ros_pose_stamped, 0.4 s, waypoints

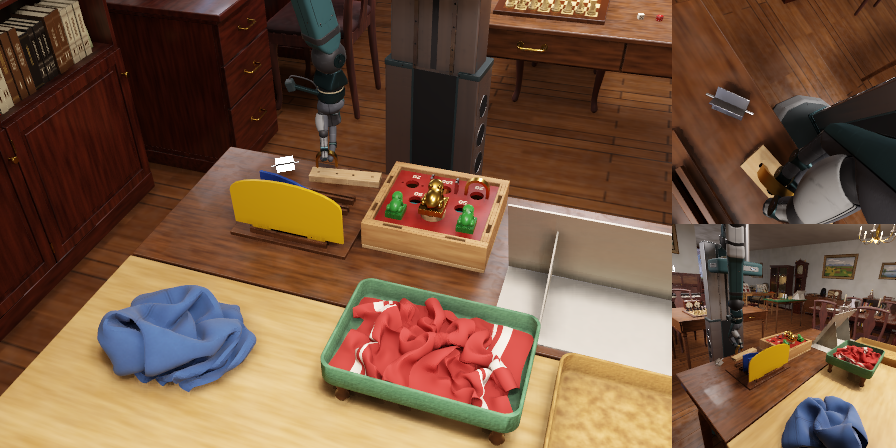R 359 -98 73, 56 21 -80, -75 -28 -60, 2, tips 15 38 124, 22 56 126, 4 56 126. Base. Camera 1563 618 972, -68 -39 -62, -47 88 -5
pose: {position: {x: 0.3594, y: -0.0982, z: 0.0730}, orientation: {x: -0.780, y: 0.540, z: -0.180, w: 0.261}}
gripper: {position: 0.0024}
thumb: {thumb_x: 0.0152, thumb_y: 0.0382, thumb_z: 0.1245}
index: {index_x: 0.0218, index_y: 0.0555, index_z: 0.1257}
middle: {middle_x: 0.0040, middle_y: 0.0558, middle_z: 0.1257}
base: {forward: 0.0000, left: 0.0000, turn_left: 0.000}

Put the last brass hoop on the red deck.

pose: {position: {x: 0.3621, y: -0.0747, z: 0.0827}, orientation: {x: -0.900, y: 0.298, z: -0.099, w: 0.301}}
gripper: {position: 0.0022}
thumb: {thumb_x: 0.0151, thumb_y: 0.0385, thumb_z: 0.1249}
index: {index_x: 0.0206, index_y: 0.0545, index_z: 0.1248}
middle: {middle_x: 0.0040, middle_y: 0.0548, middle_z: 0.1247}
base: {forward: 0.0005, left: 0.0000, turn_left: 0.001}
